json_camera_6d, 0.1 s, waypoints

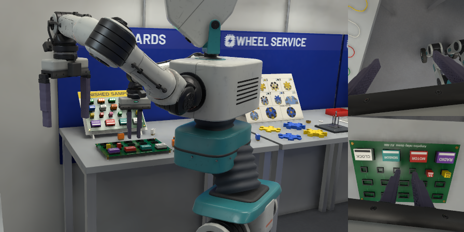R -171 83 1690, -4 97 22, -95 3 -32, 28. L -301 6 1112, -3 97 22, 54 -17 83, 128. Base. Camera 529, 3 -97 -22
{"right": {"position": [-0.171, 0.083, 1.690], "rotation": [0.318, 0.225, -0.921, -0.947, 0.033, -0.319], "gripper": 0.028}, "left": {"position": [-0.301, 0.006, 1.112], "rotation": [-0.841, -0.148, 0.520, 0.540, -0.168, 0.825], "gripper": 0.128}, "base": [0.000, 0.000, 0.000]}

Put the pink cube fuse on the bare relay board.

{"right": {"position": [-0.071, 0.077, 1.730], "rotation": [0.133, 0.225, -0.965, -0.991, 0.000, -0.137], "gripper": 0.028}, "left": {"position": [-0.302, 0.005, 1.112], "rotation": [-0.841, -0.148, 0.520, 0.539, -0.167, 0.825], "gripper": 0.128}, "base": [0.000, 0.000, 0.000]}
